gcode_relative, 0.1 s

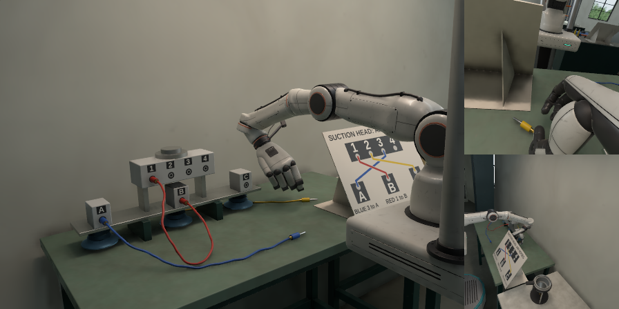R 648 -39 52, -12 -40 -91, -96 27 0, 15, tips 24 41 154, 24 93 156, 9 62 106, -14 57 93, -31 55 84. Base. Camera -464 816 490, 86 -46 -21, -48 -87 -4

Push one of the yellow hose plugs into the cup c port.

G91 G1 X-1.6 Y-4.3 Z-5.7 A0.0 B0.0 C0.4 S15.1
